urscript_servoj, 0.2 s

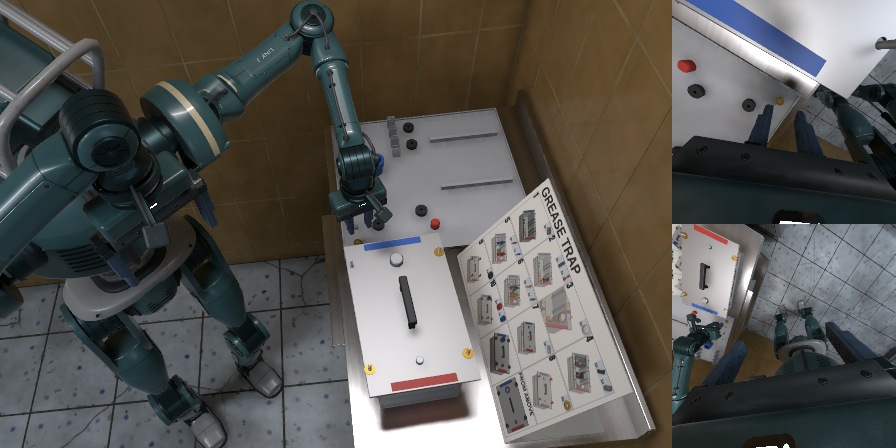R joints 133 3 -79 67 -52 115 -103, 351 28 562, 0 0 -100, 0 -100 0, 110. L joints 51 98 -72 127 82 -71 10, 282 410 130, -1 0 -100, -35 -94 1, 31. Torso joints 494. Base. Camera 794 -46 1144, -45 34 -83, 69 72 -7
servoj([2.3153, 0.0598, -1.3814, 1.1777, -0.9086, 2.0068, -1.7964]) # right
rq_move(0) # right
servoj([0.8899, 1.7188, -1.2533, 2.2188, 1.4345, -1.2380, 0.1758]) # left
rq_move(184) # left
set_torso([0.494])
set_base([0.000, 0.000, 0.0000])

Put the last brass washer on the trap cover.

servoj([2.3158, 0.0611, -1.3811, 1.1802, -0.9082, 2.0064, -1.7952]) # right
servoj([0.8306, 1.6777, -1.3085, 2.1812, 1.3510, -1.1483, 0.1937]) # left
set_base([0.000, 0.000, 0.0001])
